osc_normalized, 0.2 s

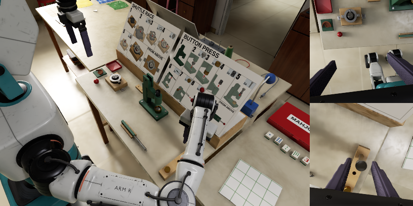R 496 -358 107, 0 0 -100, 16 -99 0, 50. L 379 225 343, 0 0 -100, 0 -100 0, 128. Base. Camera 107 -556 833, 44 49 -75, 74 -67 0

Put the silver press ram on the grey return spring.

[-0.001, -0.001, -0.002, 0.009, -0.009, 0.000, 0.84, 0.000, 0.000, 0.000, 0.000, 0.000, 0.000, -1.00, 0.000, 0.000, 0.000]
